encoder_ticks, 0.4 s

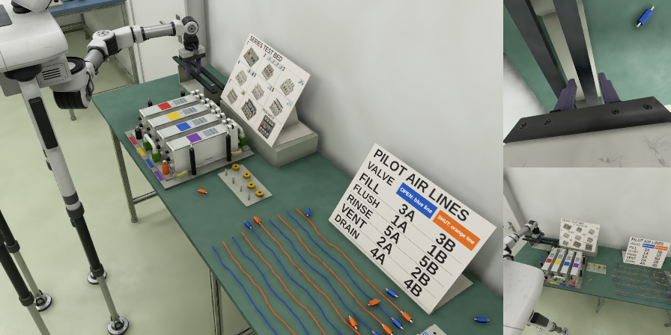R joints -60 93 89 71 87 92 78, 811 256 112, 0 0 -100, -100 -1 0, 42. Torso joints 670. Base. Camera 53 -1466 1082, 41 65 -64, 85 -53 1
1369,3111,3065,2857,3039,3093,2936,42,670,0,0,2048

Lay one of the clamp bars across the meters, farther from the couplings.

1368,3112,3064,2859,3038,3094,2935,0,670,0,0,2048
